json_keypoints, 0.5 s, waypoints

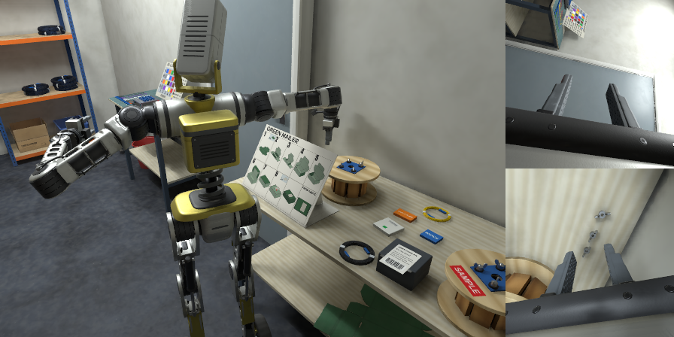R 295 -672 930, -1 0 -100, 74 -67 0, 41. L 419 394 1129, 91 -41 0, 0 0 100, 50. Base. Camera -1119 223 1620, 84 -29 -46, -34 -94 -2
{"right": {"points": [295.9, -672.2, 1049.9, 272.3, -652.0, 930.1, 317.6, -692.7, 929.8]}, "left": {"points": [308.9, 442.4, 1128.8, 418.6, 393.7, 1163.5, 418.5, 393.8, 1093.7]}, "base": [0.0, 0.0, 0.000]}

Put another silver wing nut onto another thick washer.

{"right": {"points": [333.7, -674.3, 991.3, 311.1, -654.4, 871.2, 356.4, -695.1, 871.4]}, "left": {"points": [308.8, 442.3, 1128.6, 418.5, 393.6, 1163.3, 418.4, 393.6, 1093.4]}}
